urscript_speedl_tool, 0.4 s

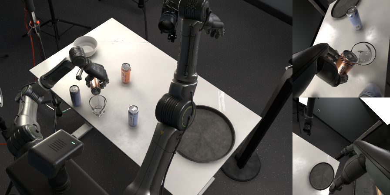R 236 839 904, 0 100 0, 67 0 74, 114, tips 18 -13 147, 25 124 148, 5 125 149, -15 125 145, -33 123 122. L -201 1414 1143, -21 97 10, -97 -21 -9, 42, tips 18 -25 148, 25 -83 149, 5 -87 149, -15 -84 145, -33 -83 130. Camera 1534, 4 80 60, 100 -5 0

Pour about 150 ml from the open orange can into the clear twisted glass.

speedl(in_tool([0.000, 0.000, 0.000, 0.00, 0.00, 0.00]), a=5) # right
rq_move(0) # right
set_thumb([0.000, 0.000, 0.000]) # right
set_index([0.000, 0.000, 0.000]) # right
set_middle([0.000, 0.000, 0.000]) # right
set_ring([0.000, 0.000, 0.000]) # right
set_little([0.000, 0.000, 0.000]) # right
speedl(in_tool([-0.001, 0.001, -0.003, -0.02, -0.12, -0.02]), a=5) # left
rq_move(194) # left
set_thumb([0.000, 0.000, 0.000]) # left
set_index([0.000, 0.000, 0.000]) # left
set_middle([0.000, 0.000, 0.000]) # left
set_ring([0.000, 0.000, 0.000]) # left
set_little([0.000, 0.000, 0.000]) # left
